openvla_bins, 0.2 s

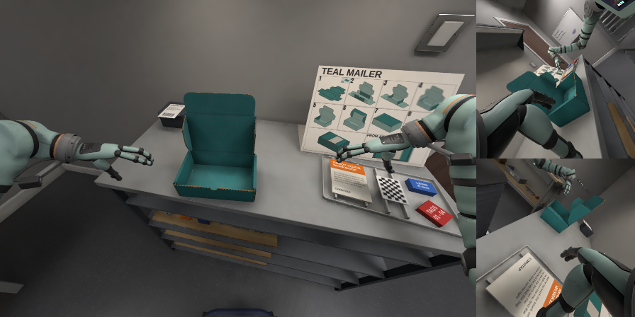R 356 24 455, 0 70 71, -94 -24 24, 81, tips 13 -25 94, 18 103 95, 4 105 95. L -280 30 424, 36 57 73, -89 44 9, 81, tips 13 10 103, 18 -90 104, 3 -90 105. Base. Head 0 31. Camera 1269, 0 -70 -71

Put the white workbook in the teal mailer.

128 135 141 128 128 128 254 128 128 128 128 128 129 128 129 128 128 128 128 128 128 128 255 128 128 128 128 128 128 128 128 128 128 128 128 128 128
